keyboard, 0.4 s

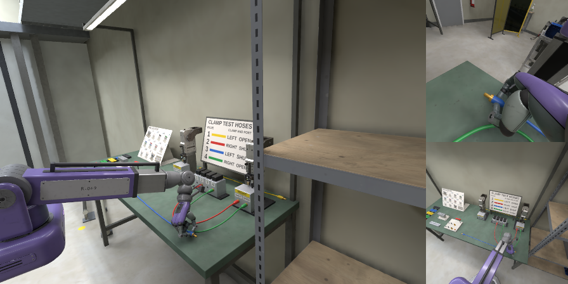R -121 573 784, 38 92 -12, -59 14 -80, 0, tips 18 35 104, 19 59 103, 7 32 73, -8 28 67, -17 31 58. Base. Camera 586, -1 24 97, 100 6 0

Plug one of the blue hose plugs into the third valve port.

> r29 w50 k4 q10 l3 thumb 0 -5 4 index -1 4 4 middle 0 0 -1 ring 0 0 -2 little 0 0 -2
